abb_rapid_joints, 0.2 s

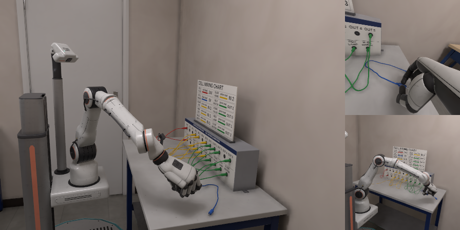R joints 69 21 91 29 55 -59, 436 -535 53, 23 24 -94, 74 -68 1, 0, tips 24 53 153, 27 78 156, 9 64 89, -15 61 79, -32 60 72. Torso joints 283. Base. Camera 16 -1390 573, 37 91 -20, 93 -37 4
MoveAbsJ [68.6,21.2,90.8,29.0,55.2,-58.5], vmax, fine, tool0;
g_MoveTo 0.0;
Set_thumb [24.4,52.8,153.4];
Set_index [26.6,78.3,155.6];
Set_middle [9.1,64.0,88.6];
Set_ring [-14.6,61.2,78.8];
Set_little [-31.9,59.8,71.9];
Set_torso [283.5];
Set_base [0.0,0.0,0.0];

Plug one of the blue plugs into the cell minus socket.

MoveAbsJ [72.3,20.8,92.9,28.7,62.5,-70.1], vmax, fine, tool0;
Set_thumb [28.4,71.8,143.9];
Set_index [30.0,61.3,145.6];
Set_middle [9.2,64.0,88.7];
Set_ring [-14.6,61.8,78.4];
Set_little [-31.3,59.7,72.2];
